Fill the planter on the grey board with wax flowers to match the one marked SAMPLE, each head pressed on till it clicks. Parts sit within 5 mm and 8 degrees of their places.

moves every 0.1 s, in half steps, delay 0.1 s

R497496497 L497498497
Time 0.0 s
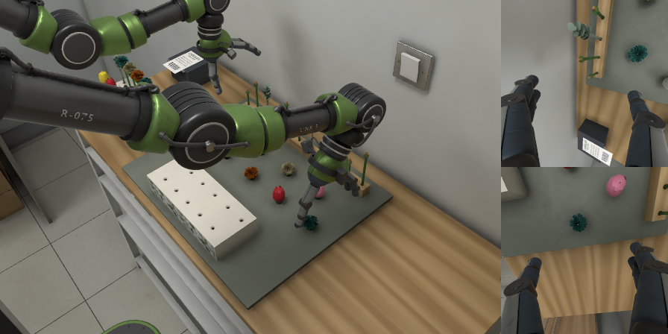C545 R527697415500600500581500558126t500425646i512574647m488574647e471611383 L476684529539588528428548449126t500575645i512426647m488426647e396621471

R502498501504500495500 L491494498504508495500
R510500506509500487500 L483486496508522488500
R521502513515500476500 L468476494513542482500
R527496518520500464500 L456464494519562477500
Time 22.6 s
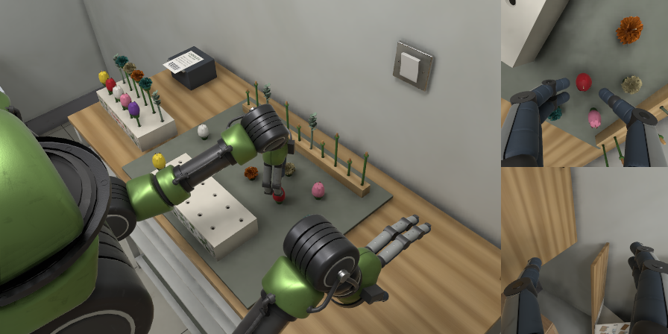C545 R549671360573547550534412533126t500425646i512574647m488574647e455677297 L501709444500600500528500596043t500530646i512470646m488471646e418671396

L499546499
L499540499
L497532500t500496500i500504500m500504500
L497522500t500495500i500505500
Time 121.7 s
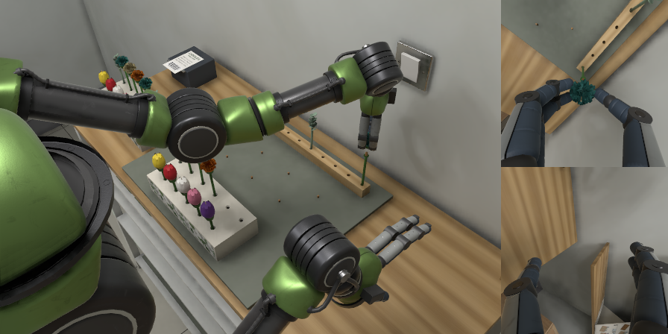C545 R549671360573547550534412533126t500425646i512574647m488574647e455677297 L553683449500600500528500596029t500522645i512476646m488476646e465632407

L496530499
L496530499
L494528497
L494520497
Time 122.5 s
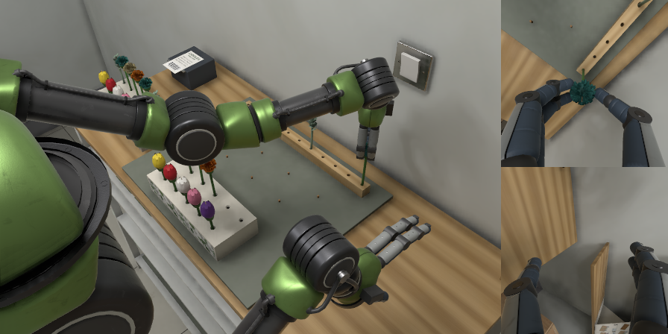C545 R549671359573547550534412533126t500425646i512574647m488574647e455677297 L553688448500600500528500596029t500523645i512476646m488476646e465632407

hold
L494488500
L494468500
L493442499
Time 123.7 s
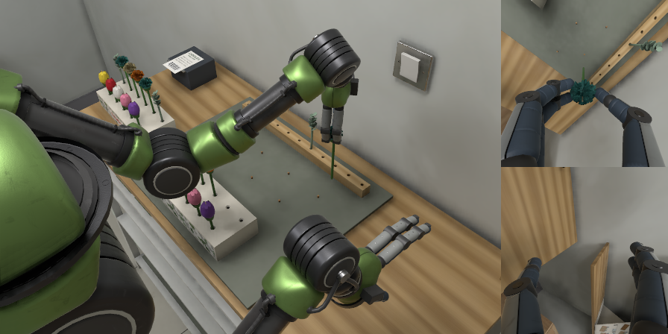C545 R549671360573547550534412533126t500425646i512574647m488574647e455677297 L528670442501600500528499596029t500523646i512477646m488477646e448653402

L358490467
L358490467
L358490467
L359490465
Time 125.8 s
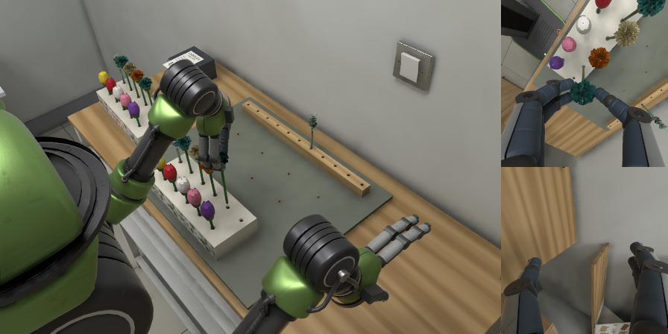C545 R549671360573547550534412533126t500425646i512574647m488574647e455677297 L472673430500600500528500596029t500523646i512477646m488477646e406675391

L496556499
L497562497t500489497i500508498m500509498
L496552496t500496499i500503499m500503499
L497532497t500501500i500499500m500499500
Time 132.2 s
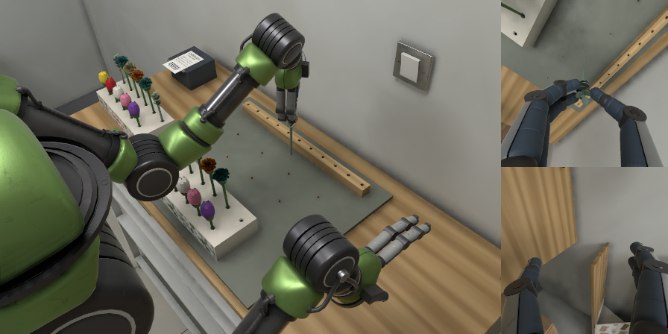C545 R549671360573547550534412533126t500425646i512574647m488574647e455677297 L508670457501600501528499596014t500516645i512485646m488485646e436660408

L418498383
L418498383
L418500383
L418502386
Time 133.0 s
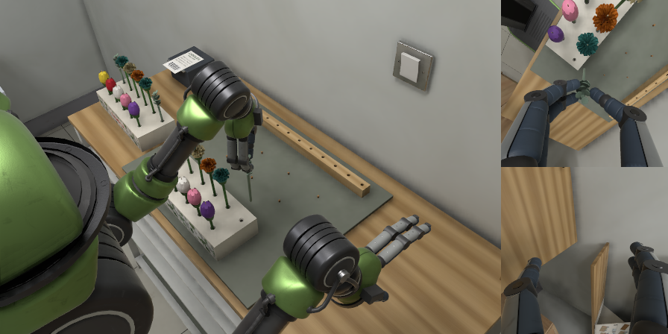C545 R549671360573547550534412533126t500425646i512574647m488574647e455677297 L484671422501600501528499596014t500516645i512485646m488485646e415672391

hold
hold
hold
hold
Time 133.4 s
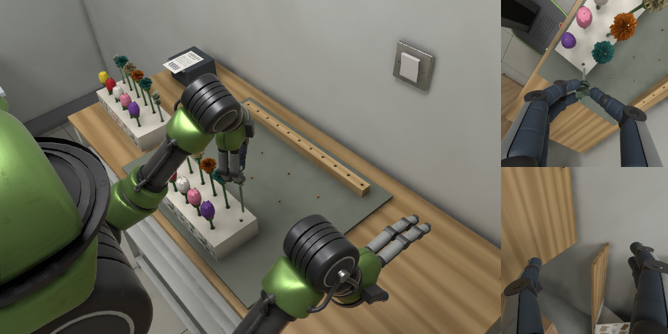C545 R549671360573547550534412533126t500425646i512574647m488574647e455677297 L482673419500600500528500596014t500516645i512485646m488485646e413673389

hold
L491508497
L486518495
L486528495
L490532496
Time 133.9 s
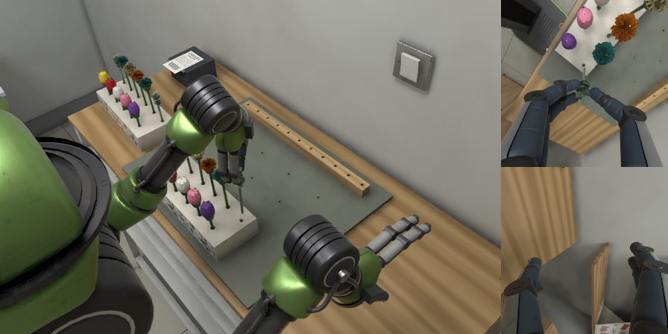C545 R549671360573547550534412533126t500425646i512574647m488574647e455677297 L481674419500600500528500596014t500516645i512485646m488485646e410674389

L496536499
L497542500
L496554502
L494562503t500494498i500506498m500507498
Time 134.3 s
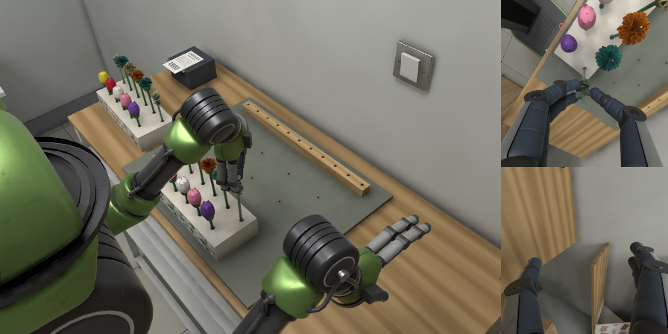C545 R549671360573547550534412533126t500425646i512574647m488574647e455677297 L480680419500600500528500596014t500516645i512485646m488485646e406675388

L493552502t500498499i500502499m500502499
L494532500t500501500i500499500m500499500
Lt500502500i500498500m500498500
Lt500503500i500497500m500497500
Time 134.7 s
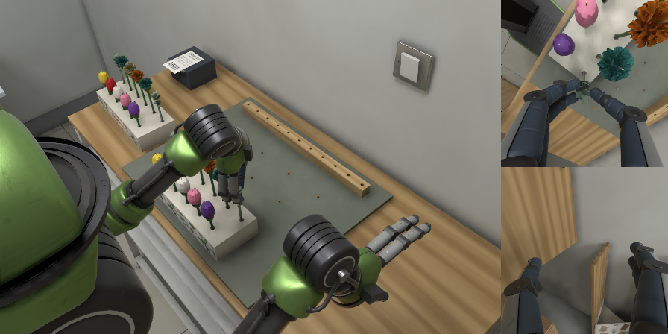C545 R549671360573547550534412533126t500425646i512574647m488574647e455677297 L479688419500600500528500596016t500517645i512484646m488483646e401676387

Lt500504500i500495500m500496500
Lt500509500i500491500m500491500
L497500500t500507500m500493500
hold
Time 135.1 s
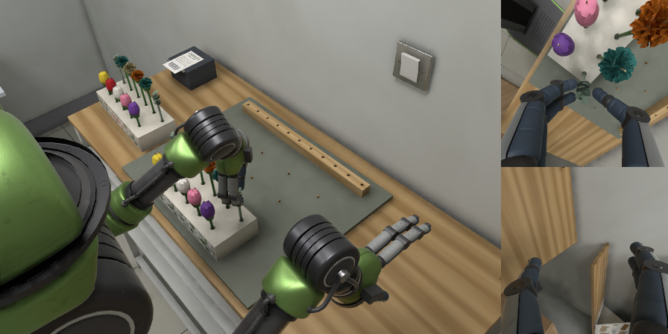C545 R549671360573547550534412533126t500425646i512574647m488574647e455677297 L480689419500600500528500596029t500524645i512478646m488478646e401676387

hold
hold
L499480499
L499458499
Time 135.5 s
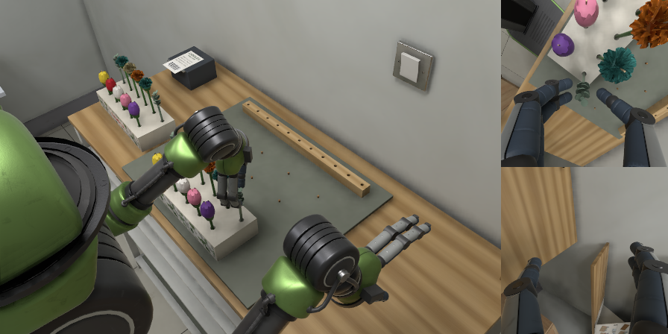C545 R549671360573547550534412533126t500425646i512574647m488574647e455677297 L479688419500600500528500596035t500527645i512474646m488475646e401676387

L497428503
L495408509501500499500t500505500i500495500m500495500
L484394529503500497500t500513500i500487500m500487500
L473390552506500494500t500521500i500479500m500479500
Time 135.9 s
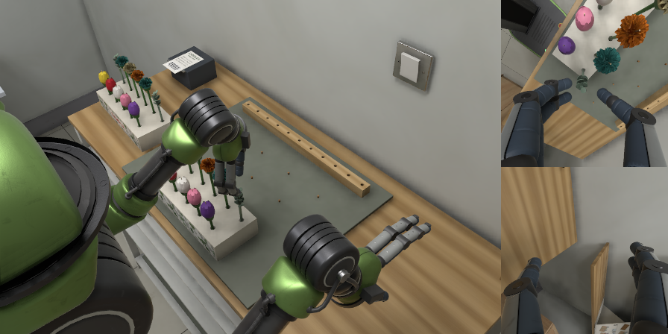C545 R549671360573547550534412533126t500425646i512574647m488574647e455677297 L479675421501600501528499596044t500531645i512470647m488470647e408674389

L458404582505500491500t500524500i500476500m500475500
L447426604508500488500i500482500m500482500
L441450620511500488500t500510500
L438466629512500487500
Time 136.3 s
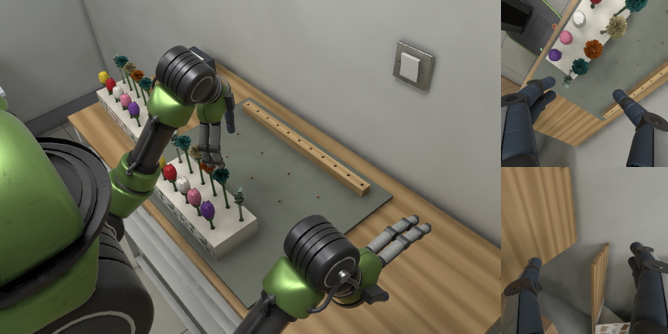C545 R549671360573547550534412533126t500425646i512574647m488574647e455677297 L472662436506600504528494596090t500554645i512447647m488447647e412673394

L438478629512500487500
L439484622512500487500
L449486600511500488500
L461490576508500491500
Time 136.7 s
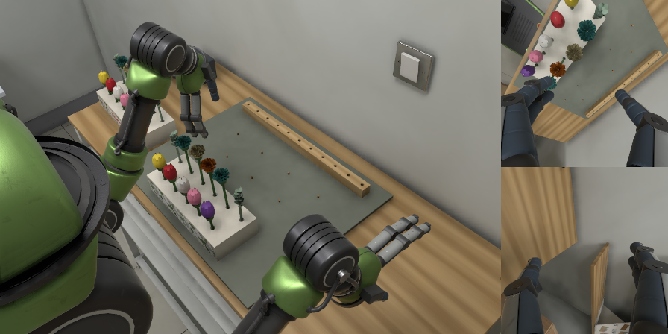C545 R549671360573547550534412533126t500425646i512574647m488574647e455677297 L463659456513599510527487595092t500555645i512446647m488446647e408673400

L477494544
L488496522
hold
hold
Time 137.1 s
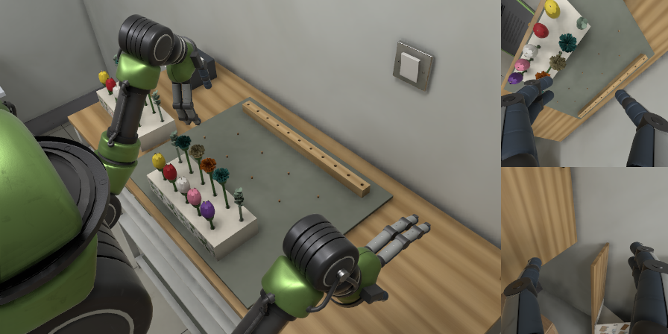C545 R549671360573547550534412533126t500425646i512574647m488574647e455677297 L460658462516598512527484595092t500555645i512446647m488446647e407673401

hold
hold
hold
hold
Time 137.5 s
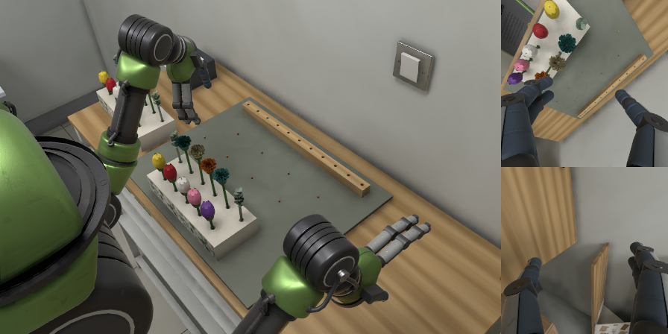C545 R549671360573547550534412533126t500425646i512574647m488574647e455677297 L460658462515598512527484595092t500555645i512446647m488446647e407673401

hold
hold
hold
hold
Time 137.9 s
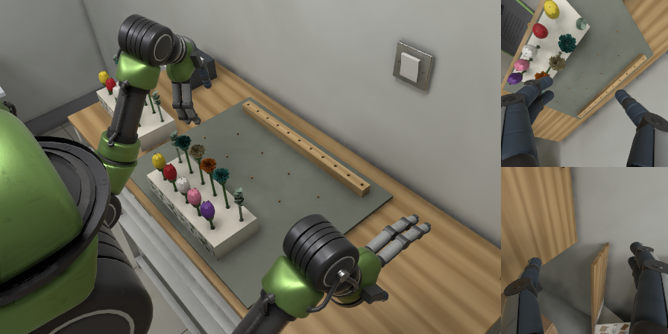C545 R549671360573547550534412533126t500425646i512574647m488574647e455677297 L460658462515598512527484595092t500555645i512446647m488446647e407673401

done
